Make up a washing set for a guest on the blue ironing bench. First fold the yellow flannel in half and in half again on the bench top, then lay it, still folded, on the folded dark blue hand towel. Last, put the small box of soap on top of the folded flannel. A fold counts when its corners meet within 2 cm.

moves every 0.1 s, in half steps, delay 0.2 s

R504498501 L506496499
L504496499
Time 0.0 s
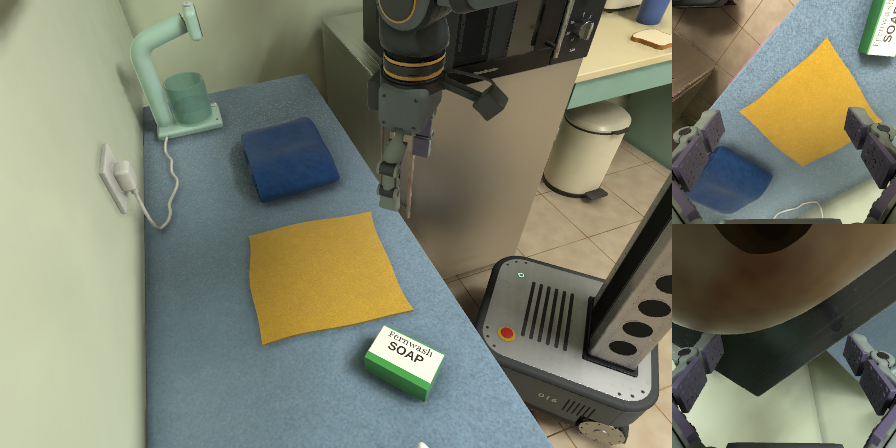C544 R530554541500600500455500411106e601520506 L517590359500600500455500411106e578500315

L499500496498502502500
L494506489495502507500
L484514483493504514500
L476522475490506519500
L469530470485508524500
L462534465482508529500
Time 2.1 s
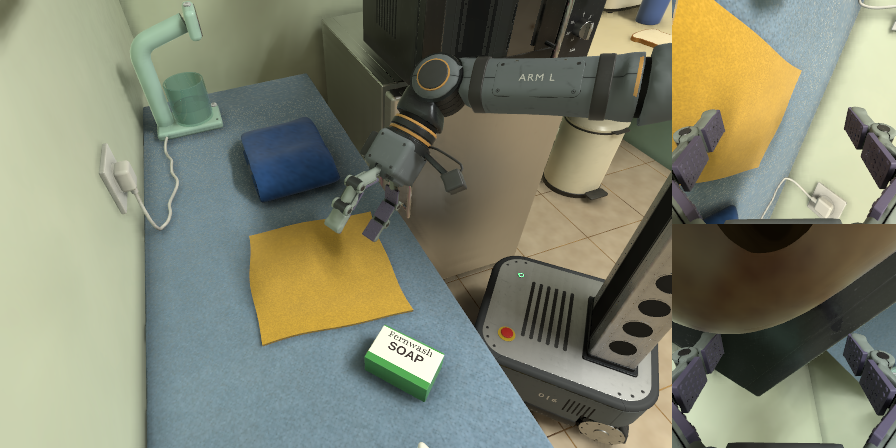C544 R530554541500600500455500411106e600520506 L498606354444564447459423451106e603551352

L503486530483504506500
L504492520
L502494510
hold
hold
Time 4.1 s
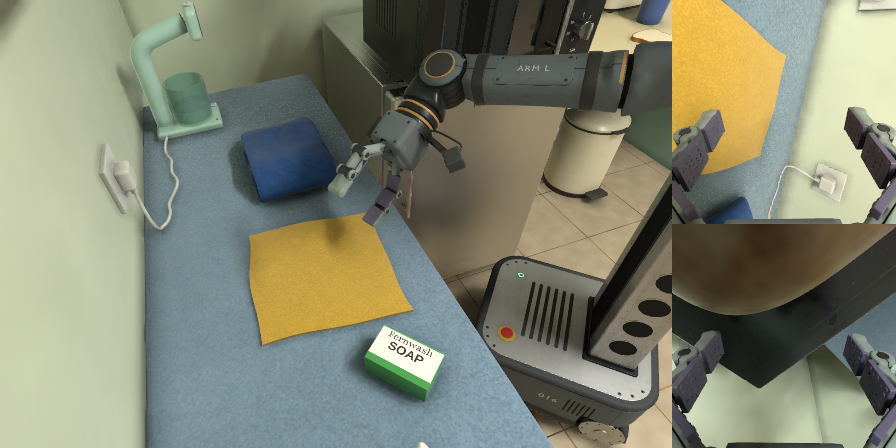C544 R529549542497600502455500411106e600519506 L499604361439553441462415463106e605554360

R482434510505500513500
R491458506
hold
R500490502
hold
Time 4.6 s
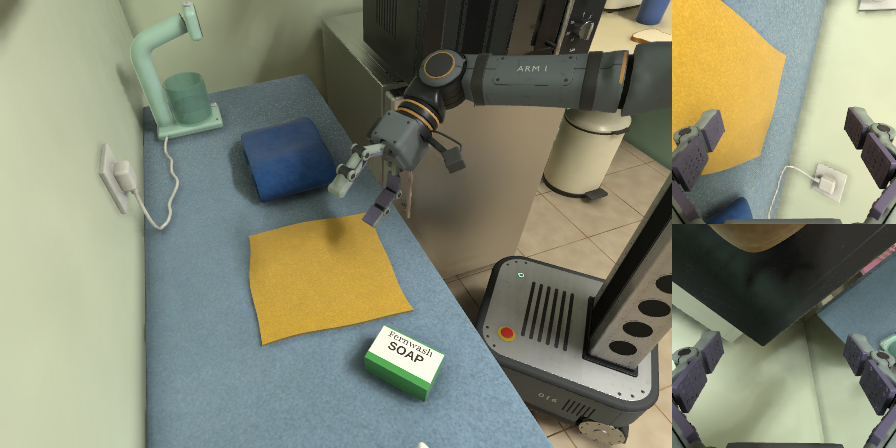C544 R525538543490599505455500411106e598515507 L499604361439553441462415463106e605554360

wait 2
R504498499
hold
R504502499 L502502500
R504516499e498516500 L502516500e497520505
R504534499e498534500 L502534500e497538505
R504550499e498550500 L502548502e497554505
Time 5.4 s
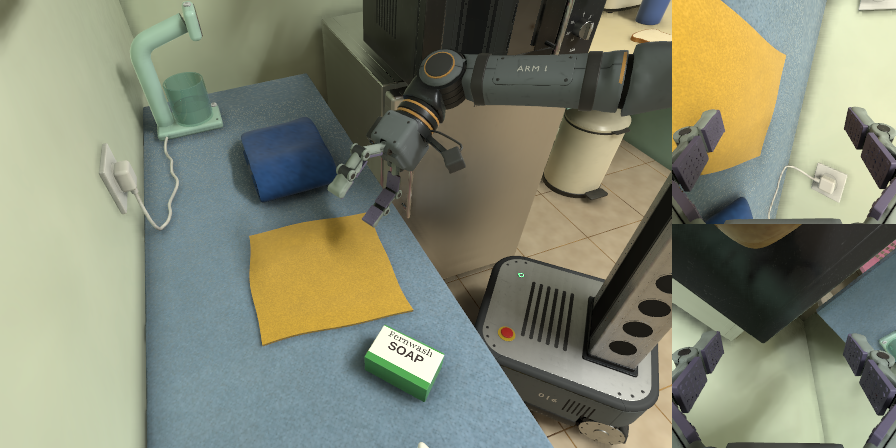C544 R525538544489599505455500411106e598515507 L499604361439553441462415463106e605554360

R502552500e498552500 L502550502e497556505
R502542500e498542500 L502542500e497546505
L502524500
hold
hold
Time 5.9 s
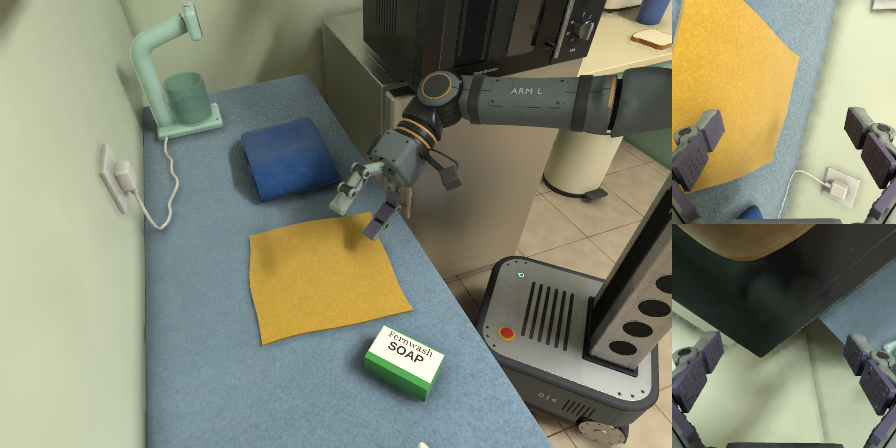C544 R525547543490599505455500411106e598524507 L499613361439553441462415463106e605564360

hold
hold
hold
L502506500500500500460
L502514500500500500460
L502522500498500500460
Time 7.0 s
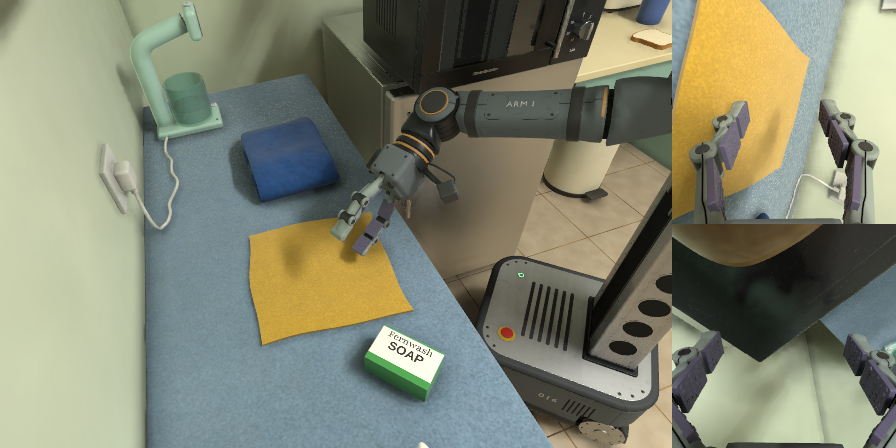C544 R525548543489599505455500411106e598524507 L499619361439552441462415463051e605564363

L520530508500498500500
L540518516502494500500
L560508524500492500500
L574502529500490500500
L581500533500488500500
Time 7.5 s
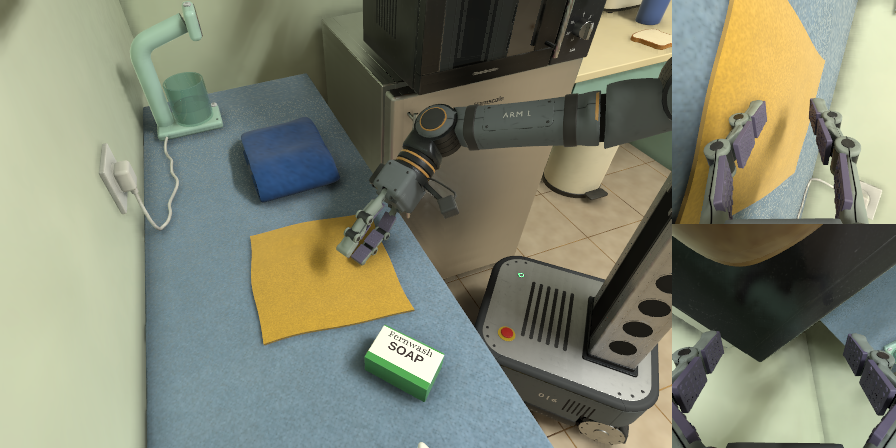C544 R525548543489599505455500411106e598524507 L502626362440553440463415463048e606565366

L581500533500488500500
L574498531500488500500
L565496525500490500500
L549484516
L537470508
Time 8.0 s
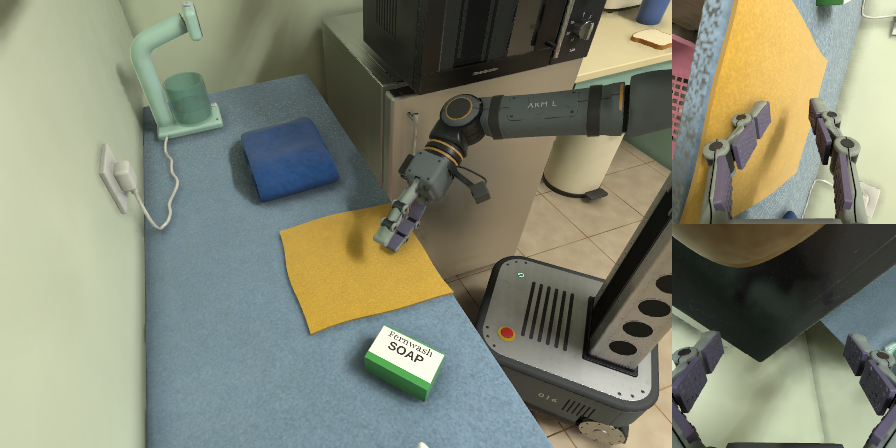C544 R525548544489599505455500411106e598524507 L516626368444553436466415460048e617566372

L550470505
L571480505
L586502508
L587522512
L573542515
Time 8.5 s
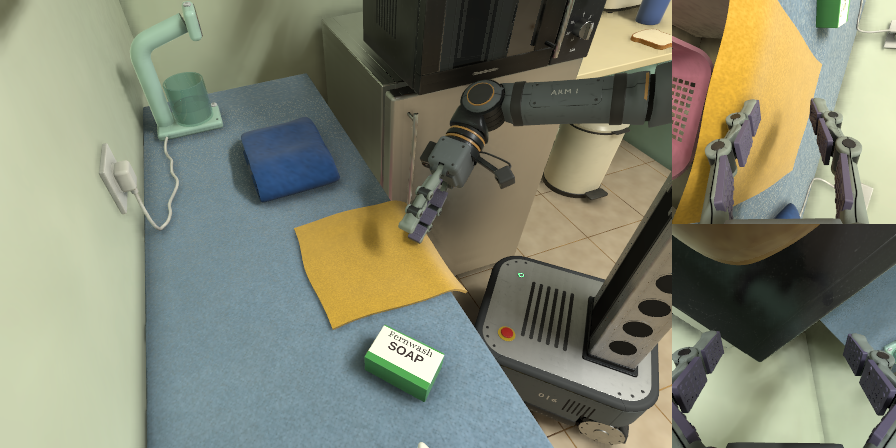C544 R525548543490599505455500411106e598524507 L527622370446553435466415459050e628564373

L559558518
L545564517
L534558515
L523540509
hold
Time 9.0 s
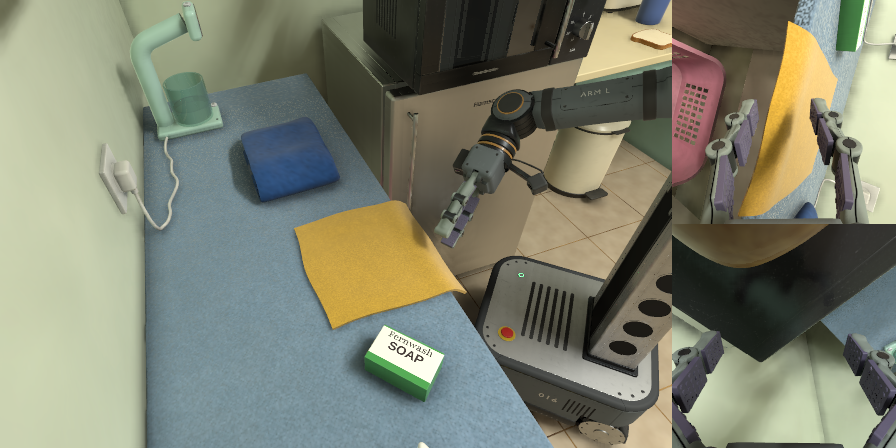C544 R525548544489599505455500411106e598524507 L539631373446552434467415460050e634563378

L509508502
hold
hold
hold
hold
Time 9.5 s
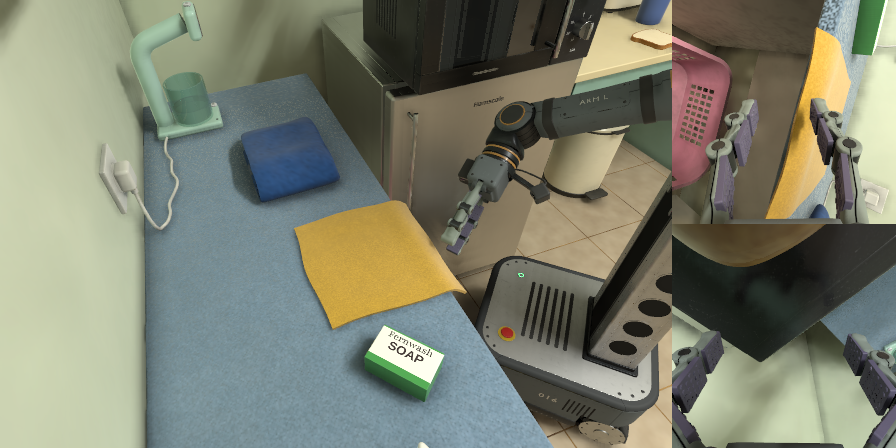C544 R525548544489599505455500411106e598524507 L541635374446552434467415459050e634563379

hold
hold
L500498498
hold
hold
L502500498
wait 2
L478498501500500500505
L453498502
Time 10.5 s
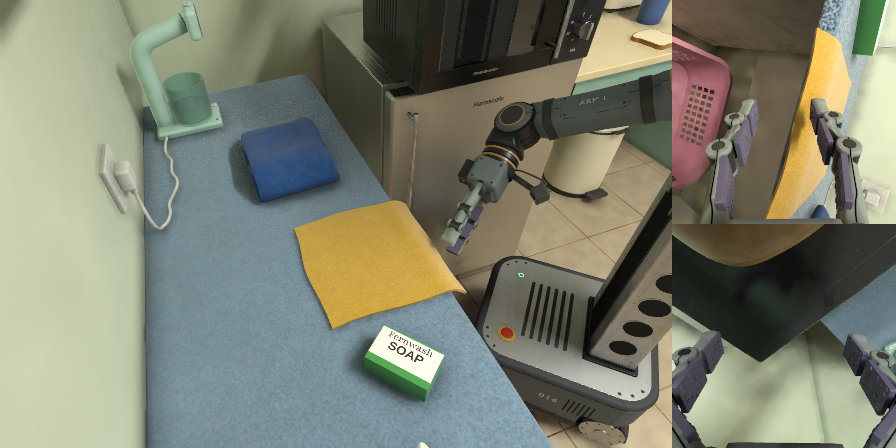C544 R525548544489599505455500411106e598524507 L541635374446553434467415459050e634563379

L433498503
L431496503500502500500
L451484503
L478470503
L496458501
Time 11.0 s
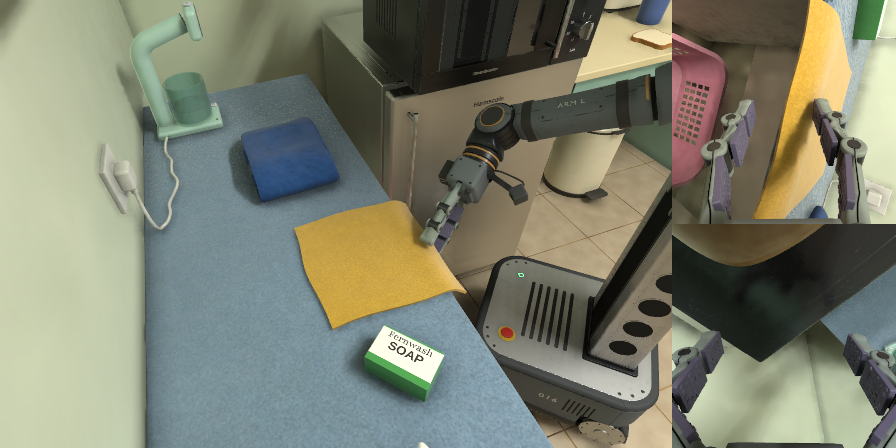C544 R525548544489599505455500411106e598524507 L531635375445552435466415460055e625565379

L500456500
L493462495
L484474493
L484484493
hold
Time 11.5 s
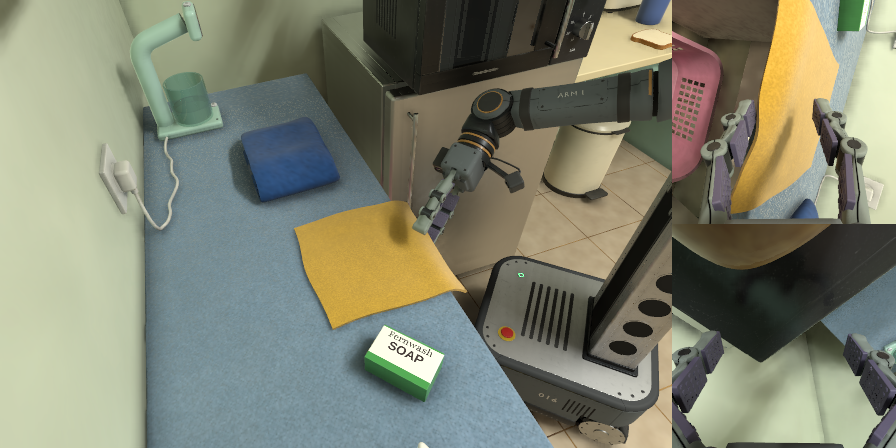C544 R526548544489599505455500411106e598524507 L529628374445553435466415460055e627565378

hold
hold
hold
hold
L502498500500500500460
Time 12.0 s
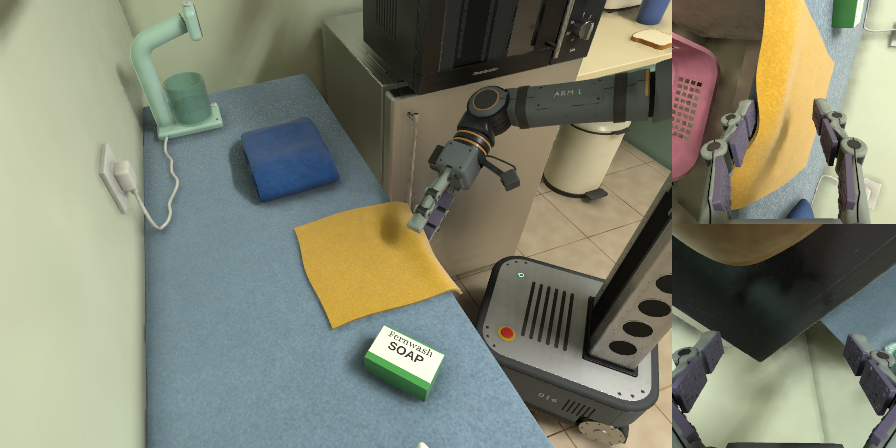C544 R525548544489599505455500411106e598524507 L528627374445552435466415460055e626565377

R502498500 L502498500500500500460
L502498500500500500460
L502498500500500500460
L500496498500500500460
hold
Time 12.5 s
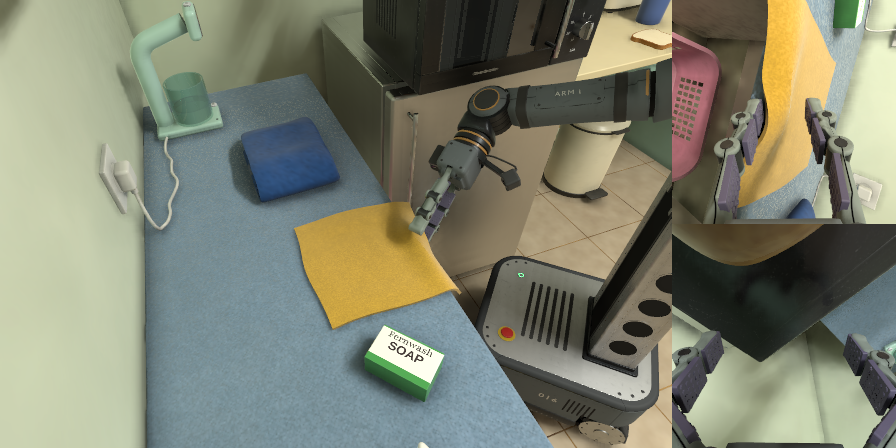C544 R525548544489599505455500411106e598524507 L528627374445553435466415460028e626565377

hold
hold
hold
hold
hold
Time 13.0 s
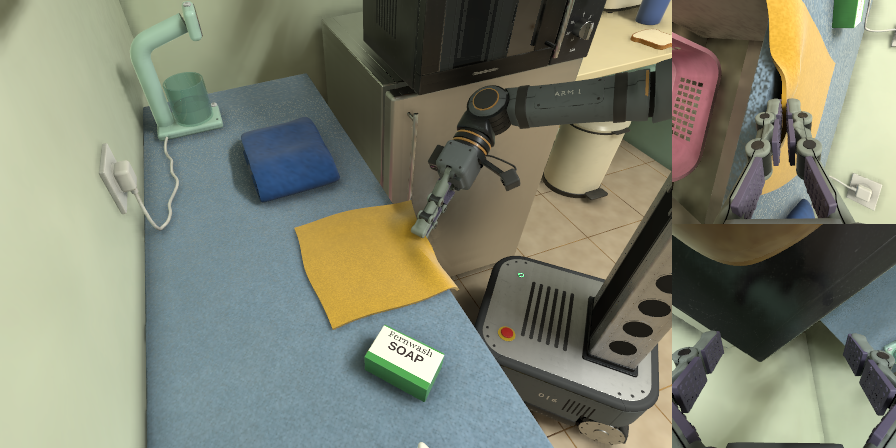C544 R525548544489599505455500411106e598524507 L528627374445553435466415460003e626565377

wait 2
L502494498502500491500
L503490495504500483500
L503484493508500470500
L502482491510500461500
L500478490510500455500
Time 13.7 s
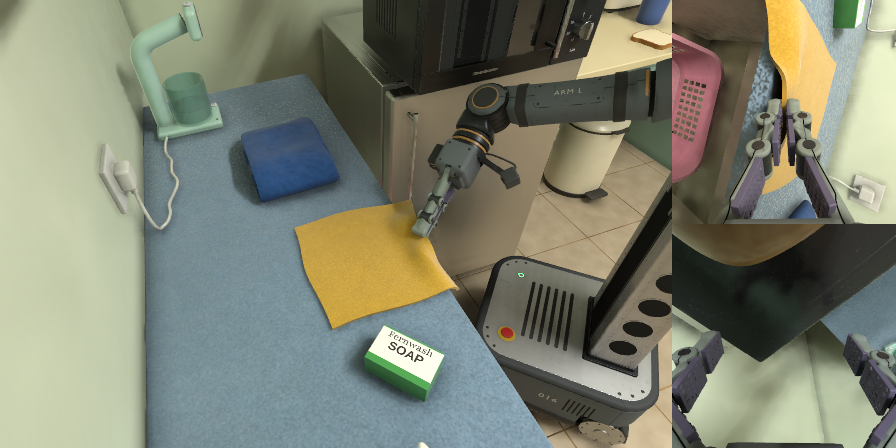C544 R525548544489599505455500411106e598524507 L528626374448557436461418459003e625565376

L496476491512502450500
L490476490509506449500
L484474491505510450500
L479476490503512450500
L475474489501514451500
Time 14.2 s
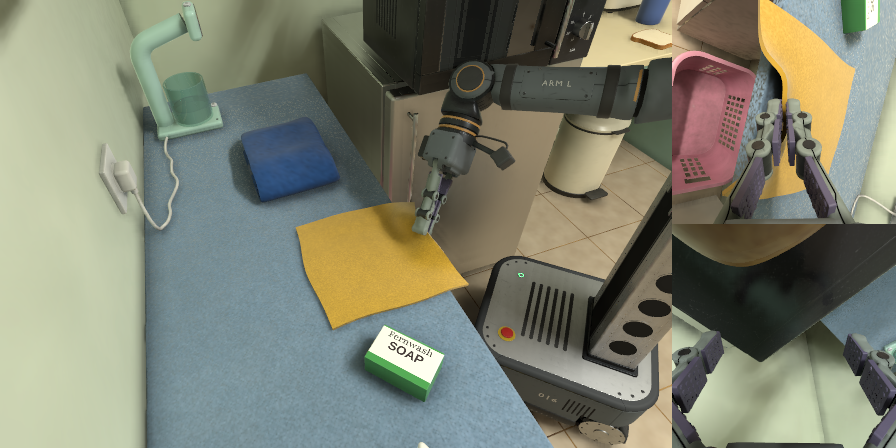C544 R525548544489599505455500411106e598524507 L527622372467573440438436455003e616566369

L471476488501514451500
L469476488501516451500
L466474487501516451500
L462474488504514452500
L458472487508512453500
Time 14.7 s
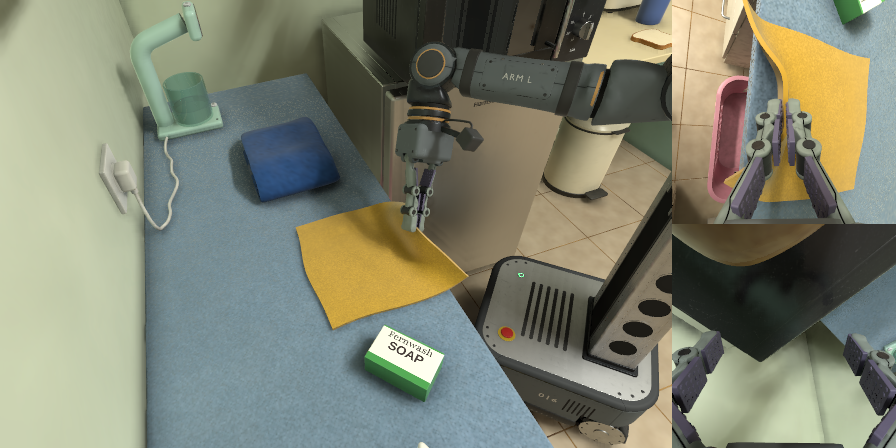C544 R525548544489599505455500411106e598524507 L521618370488581443416461462002e600565366

L453472484512510452500
L451472482514508454500
L444472480515506456500
L427476475513504464500
L407486467511504477500
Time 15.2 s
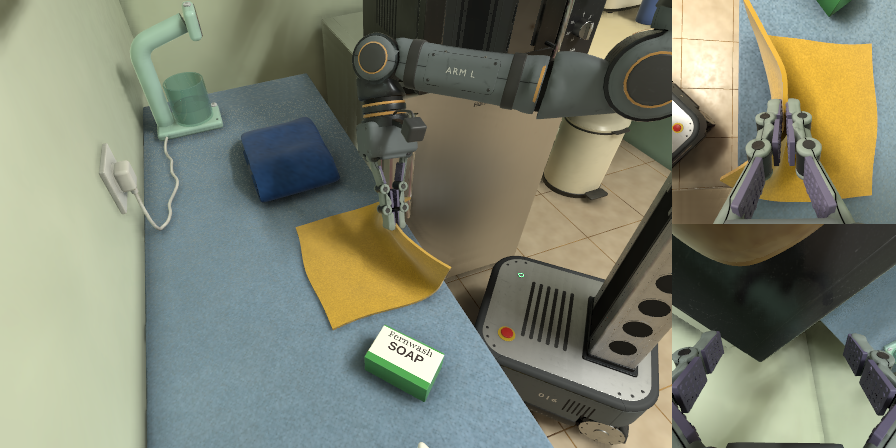C544 R525548544489599505455500411106e598524507 L512614367511584448406492467002e580559367

L398512463511502495500
L400542465512502510500
L422560472512500516500
L446564479510502518500
L471546488
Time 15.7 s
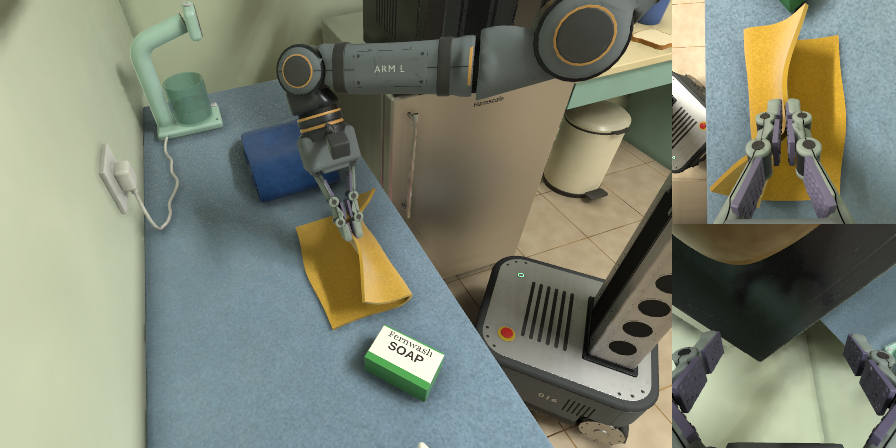C544 R525548544489599505455500411106e598525507 L494616361520587454405505468002e560547373

L489526494
hold
hold
hold
hold
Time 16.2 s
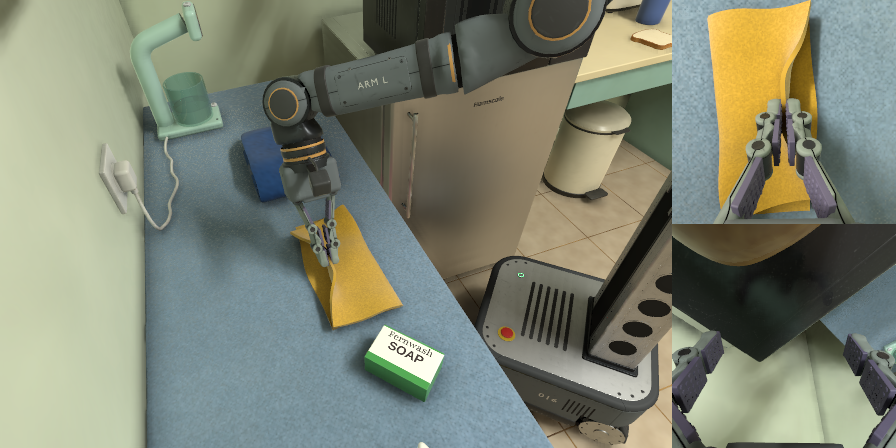C544 R525548543489599505455500411106e598524507 L488623359514589457405500469002e557545374

hold
hold
L504496501
L507494503
hold
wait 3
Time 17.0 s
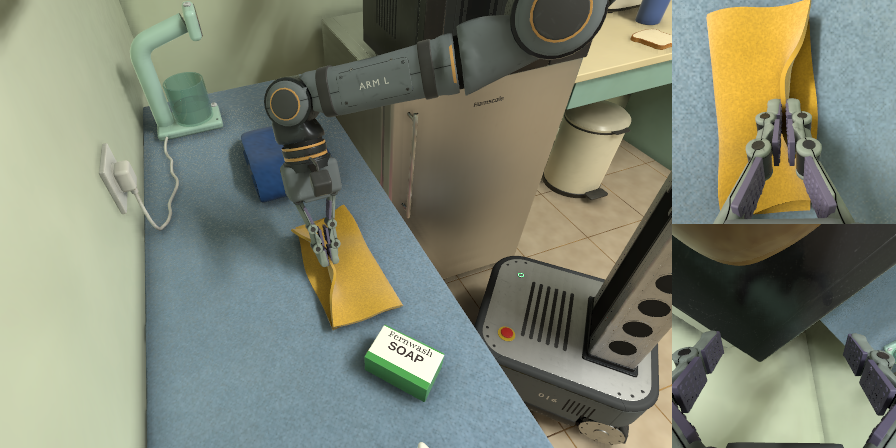C544 R525548543490599505455500411106e598524507 L489623359514589457405500469002e558545374

L504496499500500500540
L504496499500500500540
L504496499500500502540
L504496501500500502540
L504496501500500500538
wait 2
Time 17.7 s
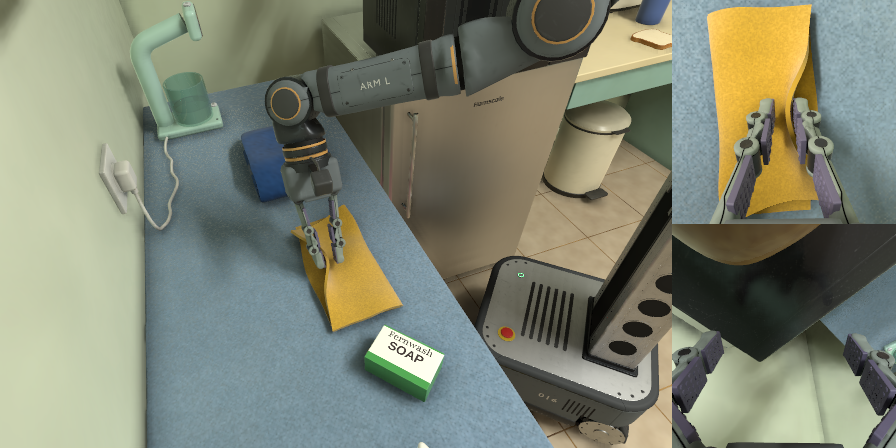C544 R525548543489599505455500411106e598524507 L489623359513589457405500469030e558546374

hold
hold
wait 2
L497492497
L487484495500498502500
L489470494503492503500
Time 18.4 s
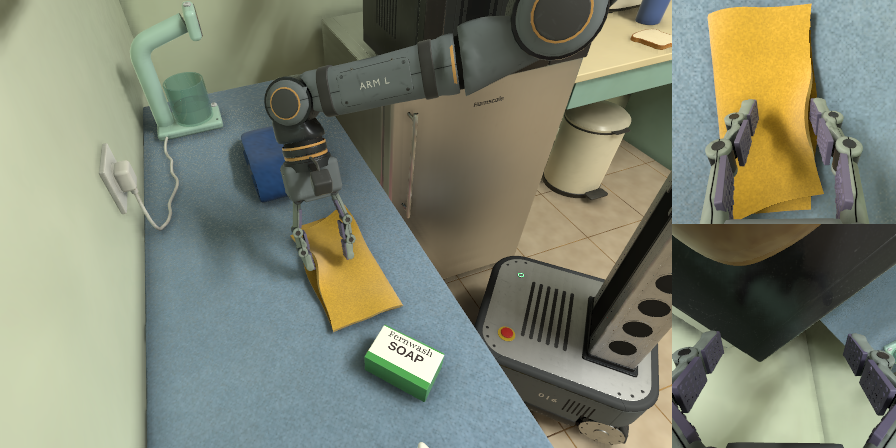C544 R525548543489599505455500411106e598524507 L489623359514589457405500469050e558545374

L502456500505482505500
L519458504510472506500
L530472506511464506500
L534492505511460506500
L534508507514458507500
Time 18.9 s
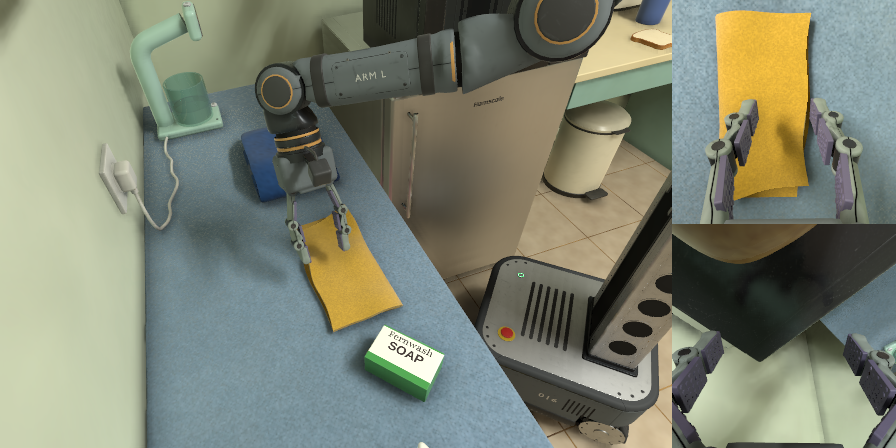C544 R525548543490599505455500411106e598524507 L488617359516591463409498458050e559545370

L530518506511462506500
L526524505510468506500
L519530504507478505500
L515536503505484503500
L511540502504490501500
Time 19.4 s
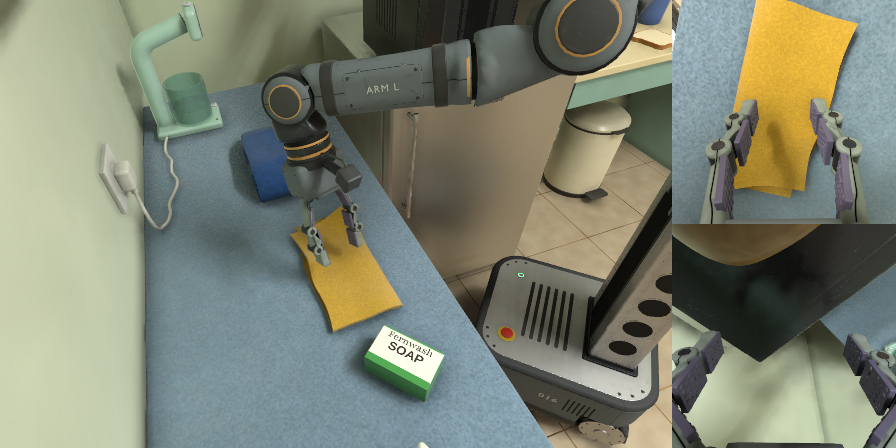C544 R525548543490599505455500411106e598524507 L493621360520594474422499437050e561547366

L507542503502492502500
L504534501
hold
hold
hold
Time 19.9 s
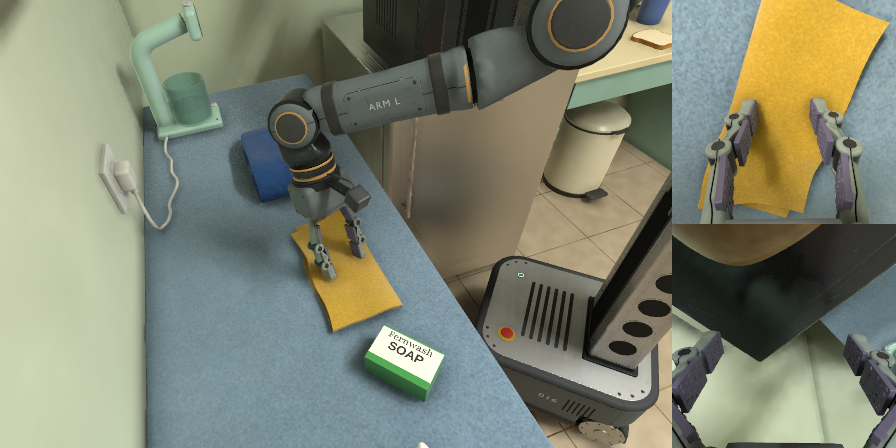C544 R525547544489599505455500411106e598524507 L494627360520595476426499433050e559546368

hold
L504510501502502500500
L505508503500510498500
L509506502497520497500
L511504504495532495500
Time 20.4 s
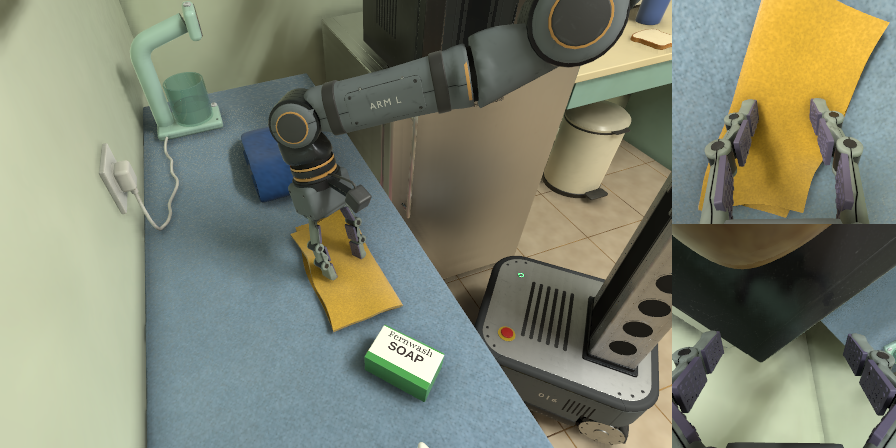C544 R526548544489599505455500411106e598524507 L494628360520595476425499434050e559546368

L515502503492540493500
L517502504490546494500
L519502504490546492500
L521502504489548494500
L521502502489548494500
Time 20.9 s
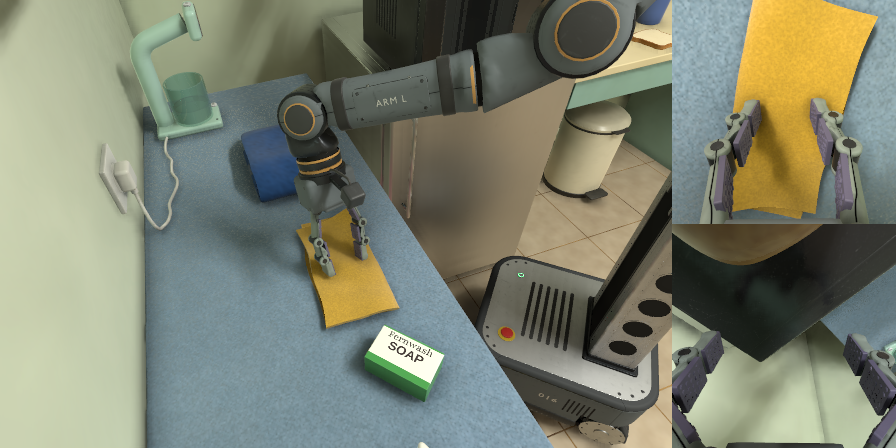C544 R525548544490599505455500411106e598524507 L495627361516593467411499454049e564550368

L521502502489548494500
L520502500489548494500
L520502500489548494500
L520502498489548496500
L522502497489546498500
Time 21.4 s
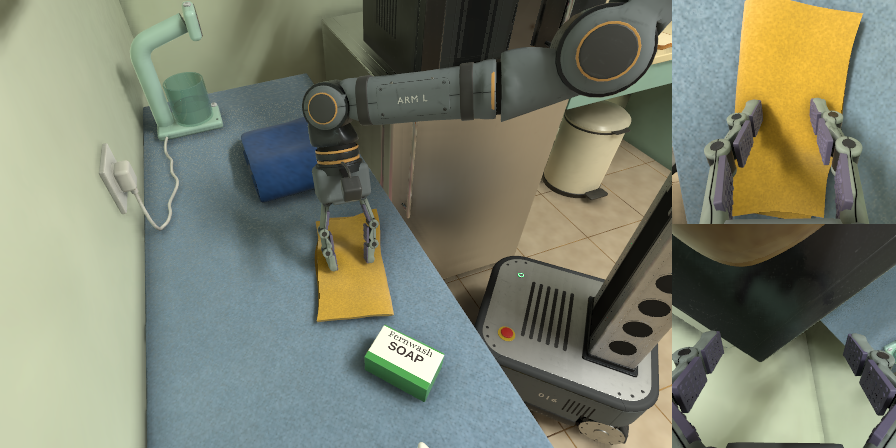C544 R525548544490599505455500411106e598524507 L498627361506590456401499485049e572555367

L522504497487546499500
L524504497487548499500
L523502495487548499500
L523502493488548501500
L523502493488546501500
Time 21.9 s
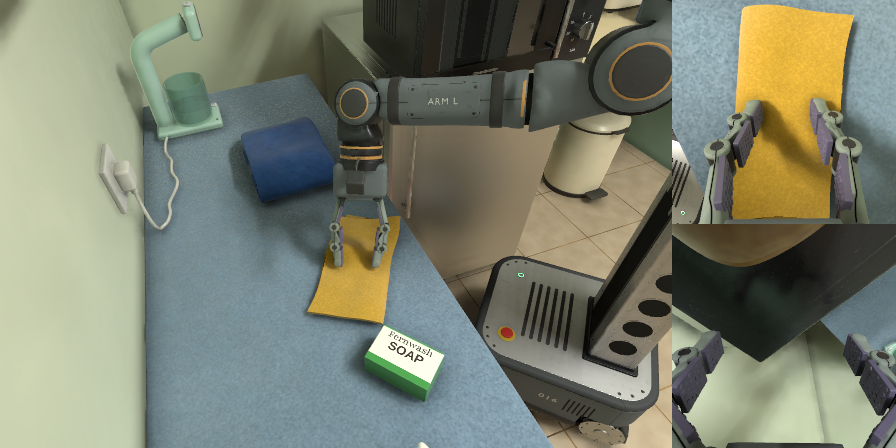C544 R525548544490599505455500411106e598524507 L501627361491586449401499516049e582560364

L525504490488546503500
L525504490488548503500
L526504488489548505500
L528504486489548505500
L527502484491548504500
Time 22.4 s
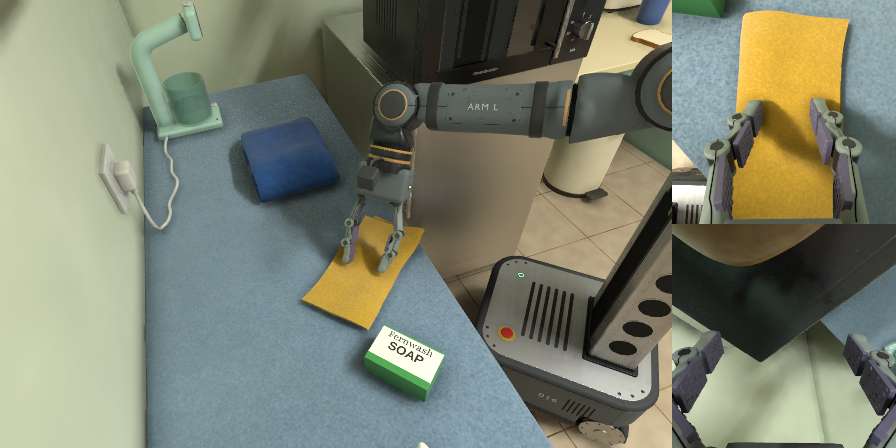C544 R525548544489599505455500411106e598524507 L505627359472581449411499546049e594562358

L527502484491548504500
L527504484491548504500
L527504482491548506500
L527504484491542506500
L523500485493536506500
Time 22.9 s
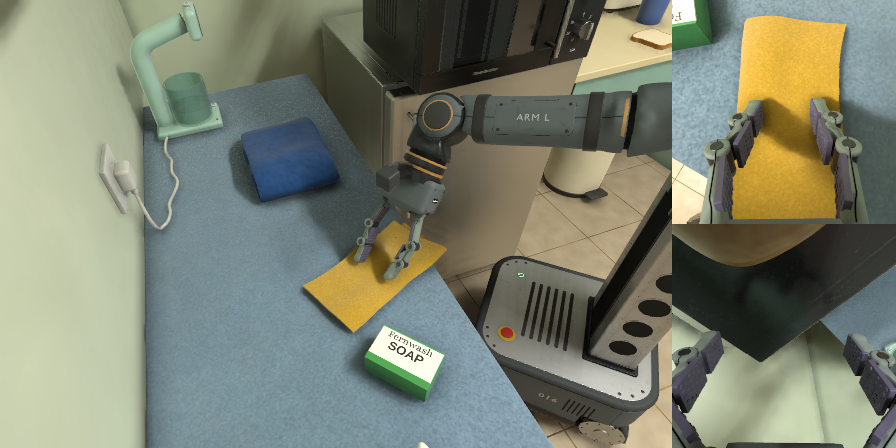C544 R525548544489599505455500411106e598524507 L509627356453576456431499572049e606559348

L518488490
L511474494498514500500
L505474497
hold
hold
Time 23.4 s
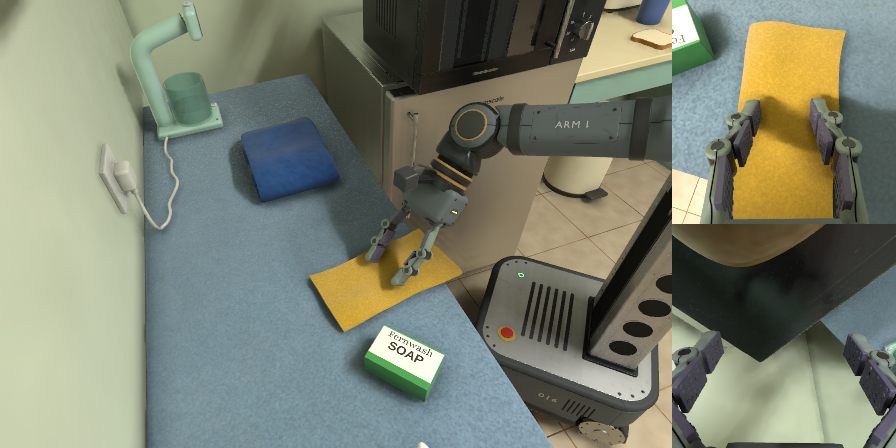C544 R525548543489599505455500411106e598524507 L512625354444574462443499582050e611555340

hold
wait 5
L500498500
hold
hold
hold
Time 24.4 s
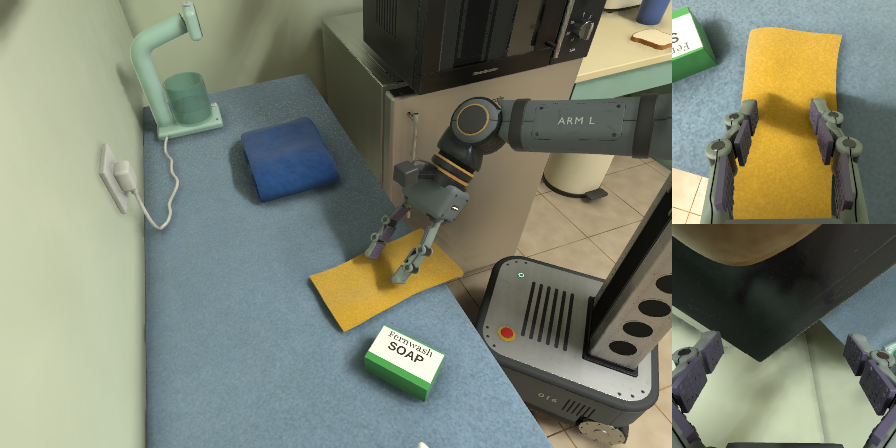C544 R525548543489599505455500411106e598524507 L512624354445574462443500582050e611554339

L502506500
L502514500
L502522502
L502522502
L504516501500504500500
L506508501500508500500
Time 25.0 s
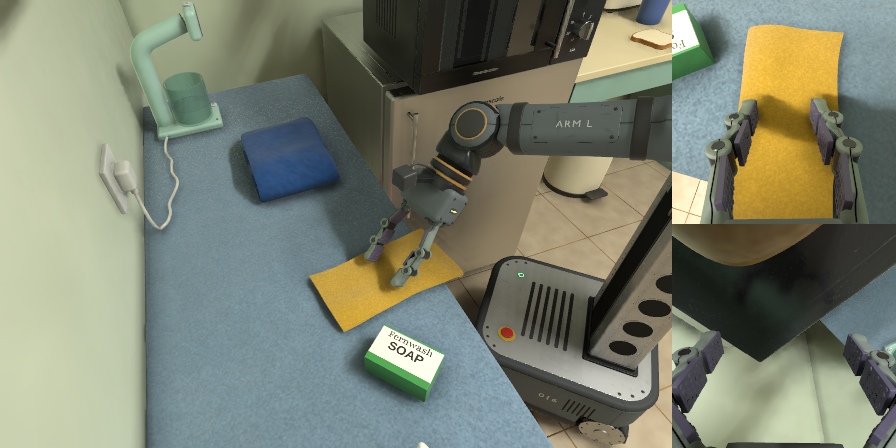C544 R525548543489599505455500411106e598524507 L512627354445574462443500582050e611556341

L510506500500512500500
L512506499500516498500
L512506499500520498500
L514506499500522498500
L516506499502522498500
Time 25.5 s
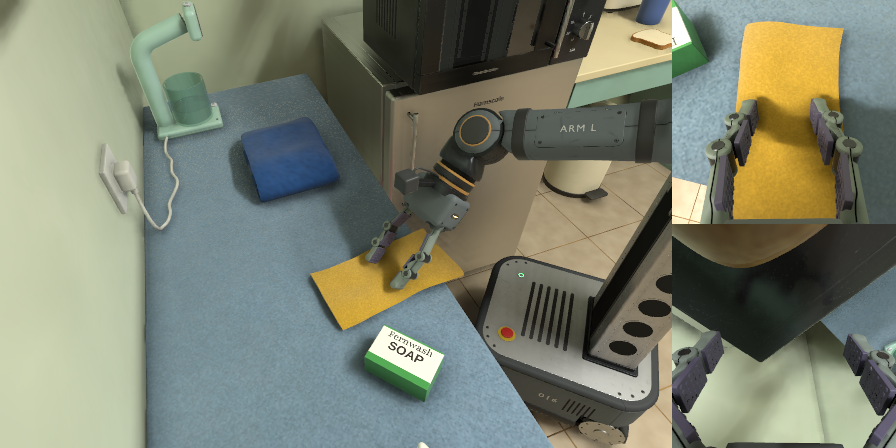C544 R525548544489599505455500411106e598524507 L512627355441573465449500586050e612554339

L516506499502522498500
L514506497502520498500
L512506497500516498500
L510506498
hold
